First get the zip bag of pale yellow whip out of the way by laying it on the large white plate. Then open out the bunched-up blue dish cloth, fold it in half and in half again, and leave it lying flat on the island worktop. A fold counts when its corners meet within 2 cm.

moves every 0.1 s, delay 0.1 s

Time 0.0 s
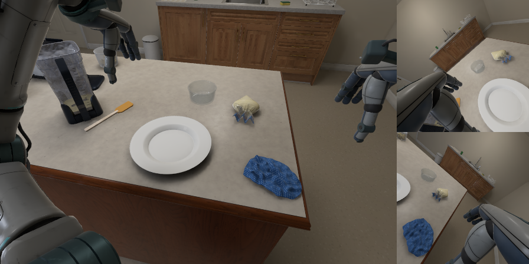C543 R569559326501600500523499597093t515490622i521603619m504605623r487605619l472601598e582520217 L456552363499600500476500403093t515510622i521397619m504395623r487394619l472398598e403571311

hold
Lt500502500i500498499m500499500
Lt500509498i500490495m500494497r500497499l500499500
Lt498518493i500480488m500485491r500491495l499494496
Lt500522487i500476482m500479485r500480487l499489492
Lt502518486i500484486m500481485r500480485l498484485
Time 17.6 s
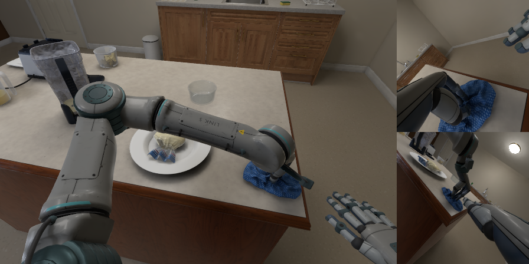C543 R576618288495595531486469594026t555604574i527640593m504649597r483642593l461620581e605574167 L553622334500600500432500427006t516463622i521442622m504444623r488442619l472440608e450563334

Lt499495500i500504499m500507499r500505500l500503500
Lt499495499m500507499r500505500l500504499
Lt500494499i500503499r500505500l500505499
Lt500494500i500504499r500505500
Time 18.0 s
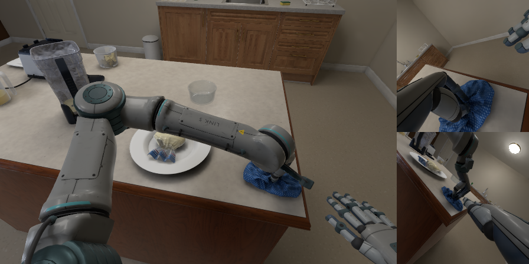C543 R576618288495595531486469594026t555604574i527640593m504649597r483642593l461620581e605574167 L553622334500600500432500427000t515461623i521445621m503450624r488448620l472445607e450563334

Lt500493499l501500500
Lt500498499l501500500
Li500504499m501503499l500503499
Li500504499l499500500
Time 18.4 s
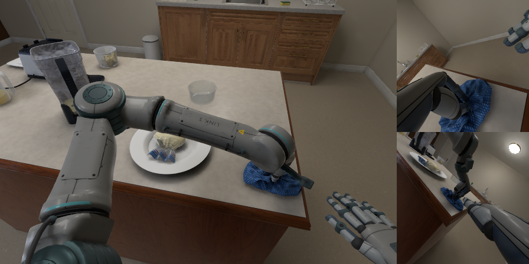C543 R576618288495595531486469594026t555604574i527640593m504649597r483642593l461620581e605574167 L553622334500600500432500427000t515460623i521447620m504451624r488452620l473448606e450563334

Li500504499l499500500
Lt500494498i500501500m500503499l500502500
Lt500489496i499503499m500504498
Lt501485494i499506498m501505497
Lt501485494m501505497
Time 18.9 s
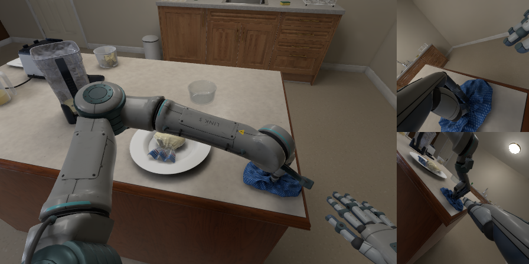C543 R576618288495595531486469594026t555604574i527640593m504649597r483642593l461620581e605574167 L553622334500600500432500427000t515460623i521448620m504451624r488452620l472450606e450563334

hold
hold
R491502505500501500500 L497495508500498500500
R482504510500502500500 L495490515500497500500
R478505514500502500500 L494491518500496500500
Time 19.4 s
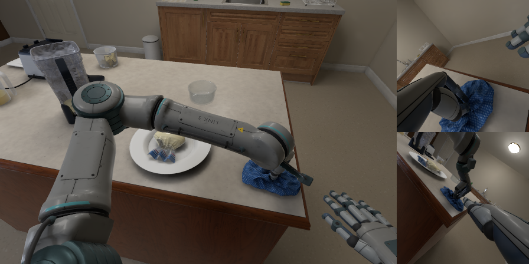C543 R573619290496595531488469594026t555604574i527640593m504649597r483642593l461620581e606569172 L552620337500600500434500425000t515460623i521447620m504451624r488452620l472450606e448562334

R479505515500502500500 L494495518500496500500
R480504515500502500500 L495497518500496500500
R480503514500503500500 L496499518500496500500
R479503514500504500500 L495499518500495500500e497506501
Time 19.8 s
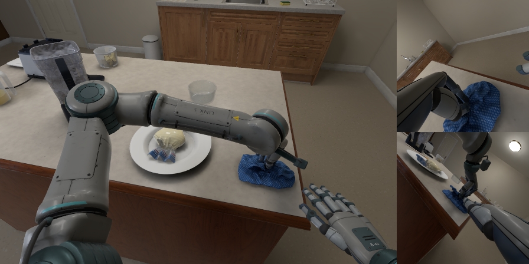C543 R564621297497595530491470595026t555604574i527640593m504649597r483642593l461620581e609559186 L550619345500600500438500421000t515460623i521447620m504451624r488452620l472450606e446562334

R479503515501503500500 L494500517500495500500e497504500
R480504515501503500500 L495500518500496500500e497502500
R481504515500503500500 L495499518500496500500
R481503516500503500500 L495499518500495500500
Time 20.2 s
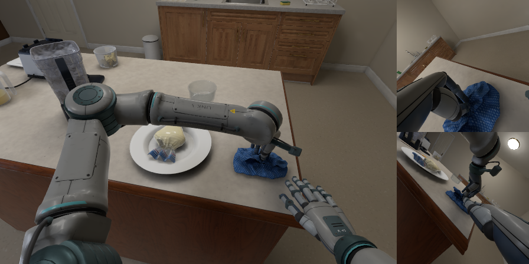C543 R555623303499595531496469595026t555604574i527640593m504649597r483642593l461620581e610556202 L548619353500600500444500417000t515460623i521447620m504451624r488452620l472450606e445563334

R480504516500503500500 L495500517500496500500
R480504516500503500500 L495499518501496500500
R480503515500502500500 L495499517501496500500
R482503516501502500500 L496496515500496500500
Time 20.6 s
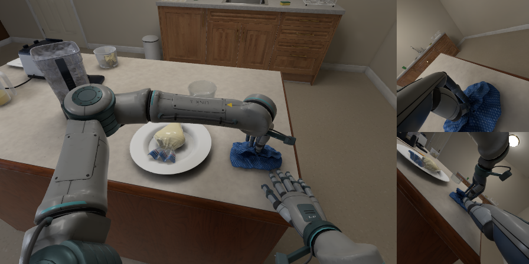C543 R546624310500595530500470595026t555604574i527640593m504649597r483642593l461620581e608554218 L546618361500600500449500414000t515460623i521447620m504451624r488452620l472450606e445563334

R484504518501503500500 L498493512500496500500
R485505519 L499490510
R486505520500502500500 L500487508500498500500
R487504519 L500487506500498500500
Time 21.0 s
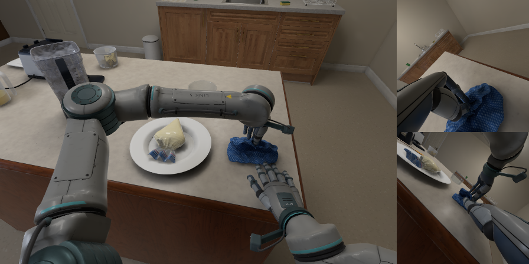C543 R540626319501595531503469595026t555604574i527640593m504649597r483642593l461620581e603555231 L545614365500600500453500412000t515460623i521447620m504451624r488452620l472450606e445562333

R489503517501501500500 L501488505500498500500
R494502510501501500500 L501493503
hold
R500500500
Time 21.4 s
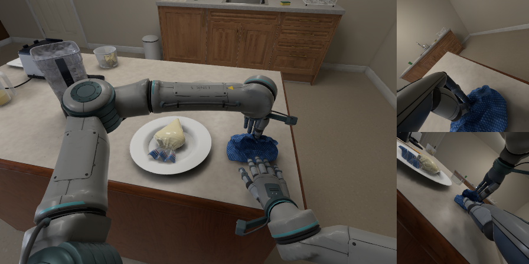C543 R536627324502595531505469595026t555604574i527640593m504649597r483642593l461620581e600556237 L545611367500600500455500411000t515460623i521447620m504451624r488452620l472450606e446560333

hold
hold
hold
hold
R500501508500501500500 L501500503500502500500
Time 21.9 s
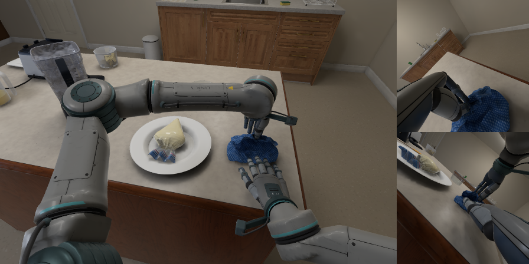C543 R536627324502595531505469595026t555604574i527640593m504649597r483642593l461620581e600556237 L545611367500600500455500411000t515460623i521447620m504451624r488452620l472450606e446561333

R500502516 L502499506500505500500
R499502520500502500500 L502499508500506500500
R499502520 L503500508500505499500
R499502519500502500500 L503499508500505499500e500506501
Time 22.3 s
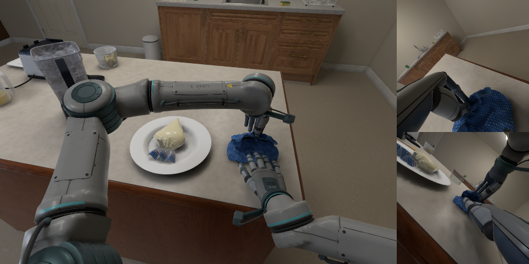C543 R536628330502595531507469595026t555604574i527640593m504649597r483642593l461620581e597557242 L546611369500600500449500414000t515460623i521447620m504451624r488452620l472450606e446561333

R499502519500502500500 L503499507500506500500e500506501
R499503519500502500500 L502500507500506500500e501504501
R499503519500502500500 L503499507501505500500e501503501
R499502519 L502499507501505500500
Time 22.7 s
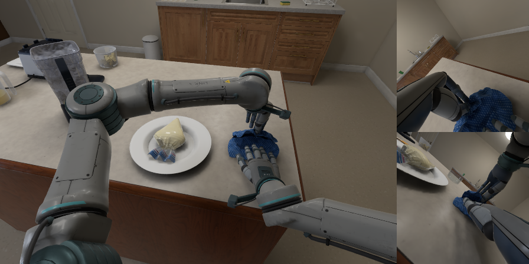C543 R536629339503595530510469595026t555604574i527640593m504649597r483642593l461620581e593558248 L548610372500600500442500419000t515460623i521447620m504451624r488452620l472450606e446563334

R499501517501501500500 L502500506500505500500
R500501509
R500500502500501500500 L501499501
hold
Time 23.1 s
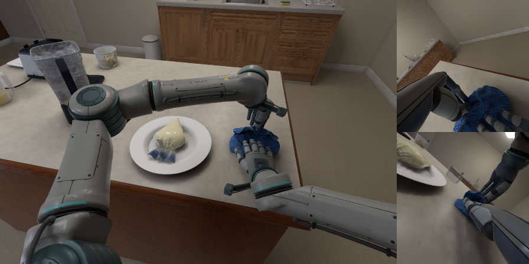C543 R536630344504595531511469594026t555604574i527640593m504649597r483642593l461620581e591559251 L548610374500600500437500422000t515460623i521447620m504451624r488452620l472450606e447564334

R500500500
hold
R500502501
R501506504
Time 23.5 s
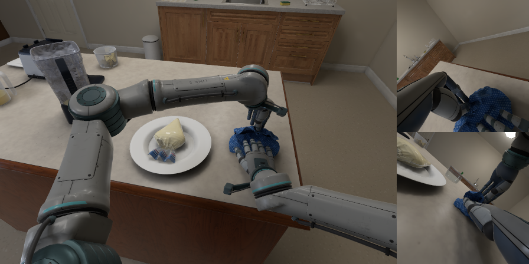C543 R536630345504595531511469594026t555604574i527640593m504649597r483642593l461620581e591559251 L549610374500600500438500422000t515460623i521447620m504451624r488452620l472450606e447564334

R502510506
R502512506
R500514504
R500514503
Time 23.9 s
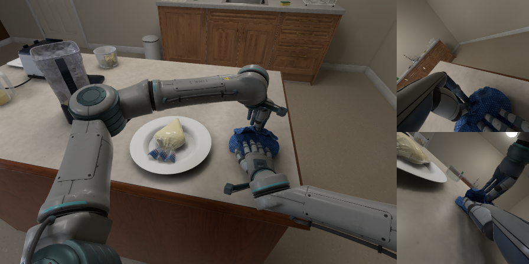C543 R537634347504595530511469595026t555604574i527640593m504649597r483642593l461620581e590562253 L548610374500600500438500422000t515460623i521447620m504451624r488452620l472450606e447564334

R499511502
R499506501
R500502500
Rm500500501
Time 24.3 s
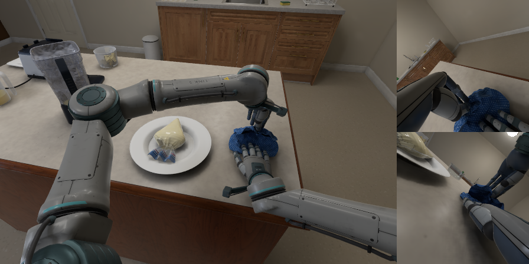C543 R536638348504595531511469594027t555604574i527640592m504650596r483642593l461620581e589564254 L549610374500600500438500422000t515460623i521447620m504451624r488452620l472450606e447564334

hold
Rm500499502
hold
R500501500
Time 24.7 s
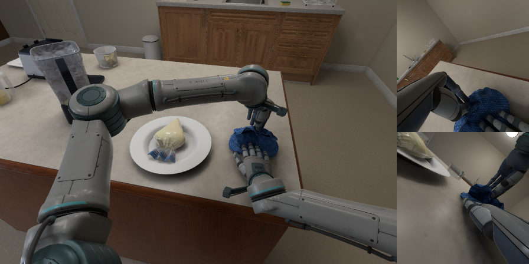C543 R536638348504595531511469594027t555604574i527640592m504651596r483642593l461620581e589564254 L549610374500600500438500422000t515460623i521447620m504451624r488452620l472450606e447564334

Rm501499501
R500501501
Rm501498502
R499501500
Rm500498503
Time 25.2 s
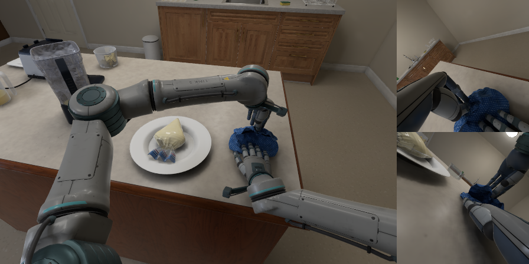C543 R536638348504595531511469594027t555604574i527640592m505651596r483642593l461620581e589564254 L549610375500600500438500422000t515460623i521447620m504451624r488452620l472450606e447564334

R500502500i500500499 L501500502
R500504500i500500499m500497503 L501499504499500501500
R500504500i500500499 L503499509497500502500
R500504500i500499500 L505499515496500502500
